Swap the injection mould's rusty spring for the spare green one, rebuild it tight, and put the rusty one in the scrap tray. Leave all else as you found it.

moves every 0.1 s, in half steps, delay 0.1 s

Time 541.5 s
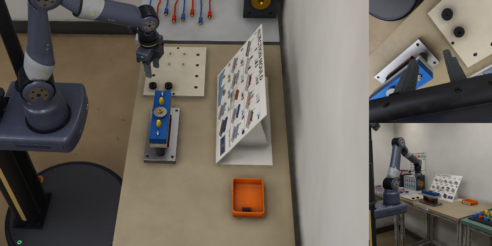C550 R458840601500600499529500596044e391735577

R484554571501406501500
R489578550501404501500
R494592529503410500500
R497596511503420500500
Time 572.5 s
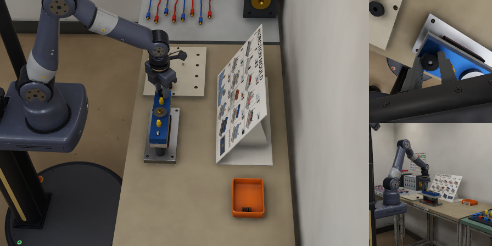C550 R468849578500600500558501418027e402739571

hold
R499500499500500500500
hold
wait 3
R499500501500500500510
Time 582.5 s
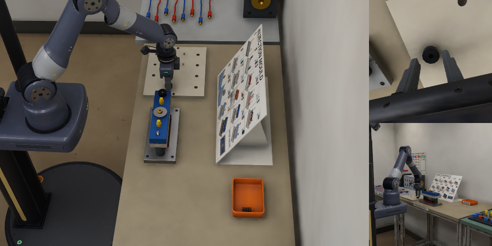C550 R471872612500600500505500600038e419751590

R497522500
R499516499
hold
hold
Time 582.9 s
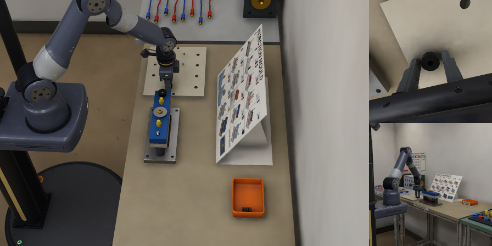C550 R471876612500600500505500600038e420753591

R499498499500500500483
hold
hold
hold
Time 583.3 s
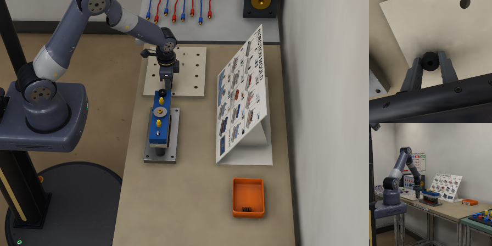C550 R471876612500600500505500600028e420753591

hold
hold
R499474499500498500490
R499446499500490500500
R497420497500468500500
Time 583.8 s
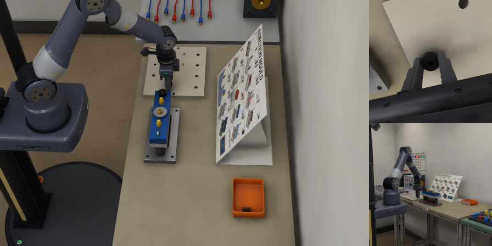C550 R471872612500600500504500600027e419752590

R499404496500446500500
R496398487500434500500
R496400474500426500500
R495410453500418500500
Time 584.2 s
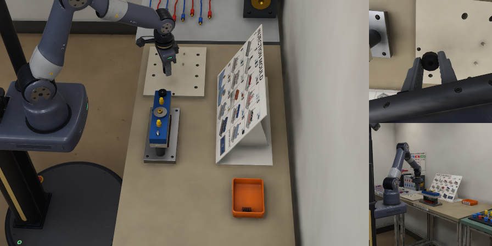C550 R471852611501600501462500592027e409744586

R496426433499414501500
R494446413499414501500
R492466402499420501500
R491484395499426501500
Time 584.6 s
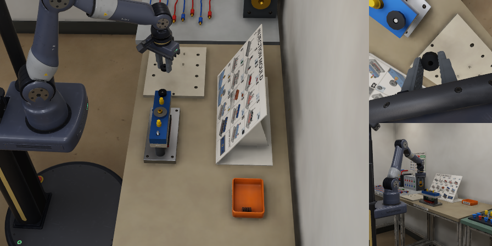C550 R470837592500600501411500546027e398737575

R491494395500432500500
R491498395500434500500
R492498396497436500500
R493500393497436500500
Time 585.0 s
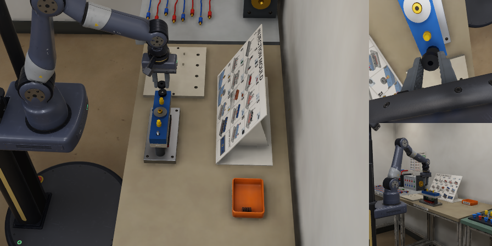C550 R468836570500600501400500497027e395736568

R491500395500436500500
R491500395500434500500
R494500395499434499500
R494508398499432499500
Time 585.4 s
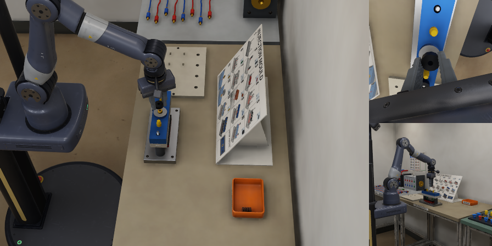C550 R467836547500600501413501450027e395736562

R493518412499434501500
R496532447499454501500
R499538482499474499500
R499526499
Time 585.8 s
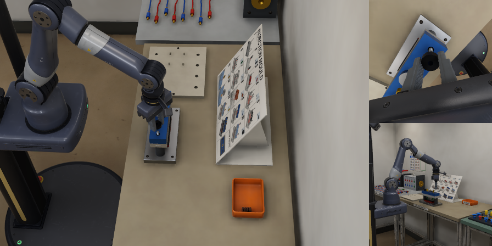C550 R466842534500600501436501423027e399738557

R499508501500498500500
R499500501
hold
hold
hold
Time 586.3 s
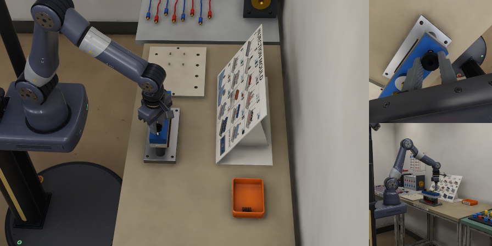C550 R466844534500600501437501422027e399738557

R500504500
R500508500
R499508501
R497506500
R499506499
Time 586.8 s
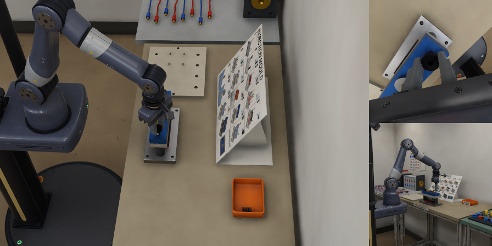C550 R466845534500600501437501422027e400739556

R500506500
hold
hold
hold
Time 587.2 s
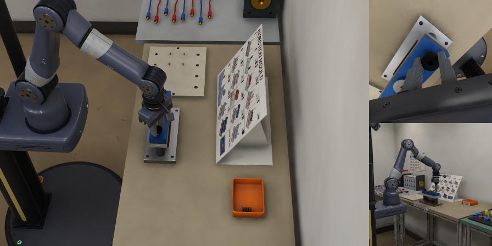C550 R466846534500600500437500422027e401739556

R500502500
R500506500
R500510500
R499508501
R499504501
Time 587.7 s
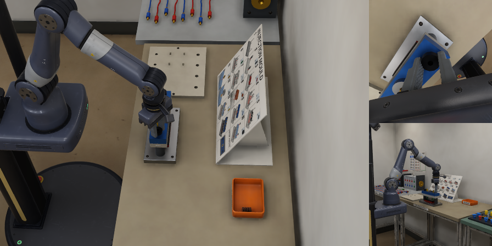C550 R466848534500600501437501422027e401739556

R499502501500506500500
R499502501500546500500
R499502501500588500500
R500504503500606500500
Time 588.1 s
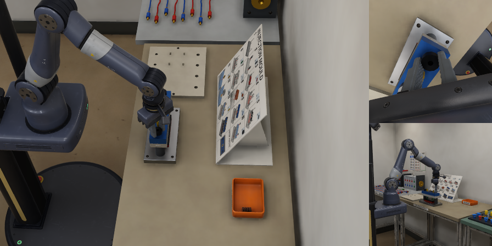C550 R466848534500600501415501447027e401739556

R500504503500612500500
R500504503500612500500
R499504501500612500500
R499504501500610500500
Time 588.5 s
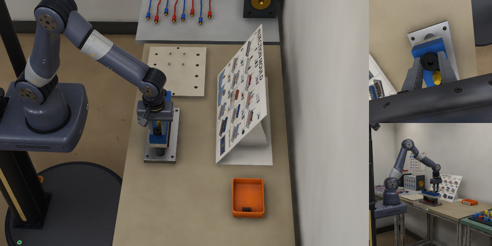C550 R466848534500600501402500518027e401739556

R499504501500612500500
R500504503500612500500
R500504503500612500500
R500504503500610500500
